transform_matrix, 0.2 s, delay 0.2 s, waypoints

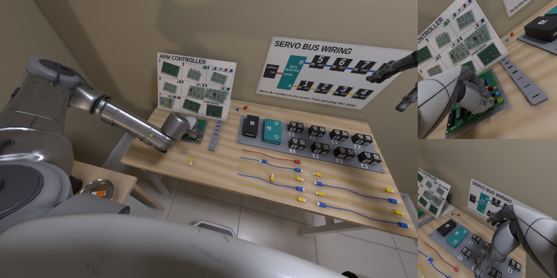R 584 -367 389, -5 29 -95, 99 17 0, 104, tips 9 -10 133, 25 112 135, 6 113 135, -11 113 131. L 547 202 45, 3 -1 -100, -100 -5 -3, 0, tips 17 -44 134, 18 -59 135, 7 -48 68, -11 -46 60. Base. Head 14 54. Camera 126 17 652, 56 14 -82, 25 -97 0
right matrix: -0.165 0.985 -0.051 0.584 0.941 0.172 0.293 -0.367 0.297 0.001 -0.955 0.389; gripper: 0.104; thumb: 0.009 -0.010 0.133; index: 0.025 0.112 0.135; middle: 0.006 0.113 0.135; ring: -0.011 0.113 0.131
left matrix: 0.052 -0.998 0.028 0.547 -0.999 -0.052 -0.013 0.202 0.015 -0.028 -1.000 0.045; gripper: 0.000; thumb: 0.017 -0.044 0.134; index: 0.018 -0.059 0.135; middle: 0.007 -0.048 0.068; ring: -0.011 -0.046 0.060
base: 0.000 0.000 0.000
head: 0.250 0.950

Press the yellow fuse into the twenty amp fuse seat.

right matrix: -0.165 0.985 -0.050 0.584 0.941 0.172 0.292 -0.367 0.296 0.001 -0.955 0.389; middle: 0.007 0.113 0.135
left matrix: 0.056 -0.997 0.056 0.547 -0.998 -0.056 -0.010 0.202 0.013 -0.055 -0.998 0.038; thumb: 0.020 -0.064 0.125; index: 0.021 -0.038 0.126; ring: -0.011 -0.045 0.061
base: 0.000 0.001 0.000
head: 0.252 0.949
